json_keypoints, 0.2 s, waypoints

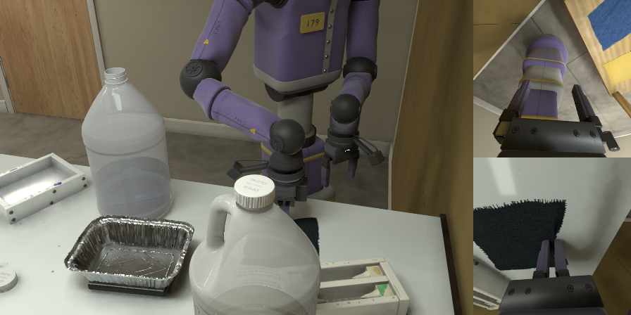R 338 -261 873, 1 0 -100, -80 60 0, 8. L 225 -29 831, 0 0 -100, 0 -100 0, 68. Camera 922 -674 1428, -76 41 -50, 48 88 -2
{"right": {"points": [337.1, -260.9, 993.3, 348.7, -269.2, 873.4, 326.7, -252.5, 873.2]}, "left": {"points": [225.4, -28.8, 951.3, 225.1, -72.5, 831.2, 225.1, 15.5, 831.5]}}

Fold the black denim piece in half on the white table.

{"right": {"points": [336.7, -260.8, 991.3, 348.4, -269.3, 871.3, 325.5, -251.9, 871.3]}, "left": {"points": [225.3, -28.7, 951.3, 225.2, -72.6, 831.2, 225.1, 15.4, 831.3]}}
